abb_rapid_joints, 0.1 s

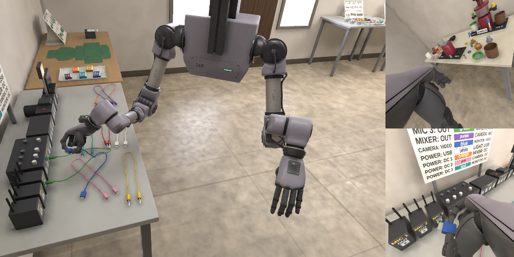R joints 7 15 104 -24 -90 117, 499 -462 190, 60 -5 -79, -27 -95 -14, 7, tips 15 31 108, 22 61 109, 5 45 63, -12 43 56, -28 40 51. L joints 19 13 118 13 -99 6, 522 321 262, 0 0 -100, -100 0 0, 96, tips 15 12 123, 26 -106 124, 5 -106 125, -16 -106 122, -40 -102 103. Torso joints 587. Base. Camera 1148 184 897, -80 -19 -57, -28 96 6
T_ROB_R: MoveAbsJ [6.8,14.7,104.3,-23.8,-89.8,117.4], vmax, fine, tool0;
T_ROB_R: g_MoveTo 6.9;
T_ROB_R: Set_thumb [14.8,31.4,107.7];
T_ROB_R: Set_index [22.2,61.5,109.3];
T_ROB_R: Set_middle [5.0,45.0,63.0];
T_ROB_R: Set_ring [-11.7,42.6,56.1];
T_ROB_R: Set_little [-27.8,40.4,50.7];
T_ROB_L: MoveAbsJ [18.9,13.1,117.8,12.6,-99.0,6.2], vmax, fine, tool0;
T_ROB_L: g_MoveTo 96.0;
T_ROB_L: Set_thumb [15.1,12.0,123.1];
T_ROB_L: Set_index [25.9,-105.5,124.4];
T_ROB_L: Set_middle [5.0,-106.3,125.3];
T_ROB_L: Set_ring [-16.1,-106.3,121.7];
T_ROB_L: Set_little [-39.7,-102.1,103.1];
Set_torso [587.0];
Set_base [0.0,0.0,0.0];

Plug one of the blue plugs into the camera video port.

T_ROB_R: MoveAbsJ [6.8,14.2,107.9,-26.3,-93.3,120.8], vmax, fine, tool0;
T_ROB_R: g_MoveTo 0.0;
T_ROB_R: Set_thumb [18.0,49.2,99.6];
T_ROB_R: Set_index [20.7,44.9,98.8];
T_ROB_R: Set_middle [5.0,45.0,63.5];
T_ROB_R: Set_ring [-11.6,42.5,56.2];
T_ROB_R: Set_little [-27.6,39.6,51.2];
T_ROB_L: MoveAbsJ [18.9,13.0,117.8,12.5,-99.0,6.1], vmax, fine, tool0;
T_ROB_L: Set_thumb [15.0,12.0,123.1];
T_ROB_L: Set_index [25.9,-105.4,124.4];
T_ROB_L: Set_middle [5.0,-106.2,125.3];
T_ROB_L: Set_little [-39.7,-102.0,103.2];
Set_base [-0.1,0.1,0.0];
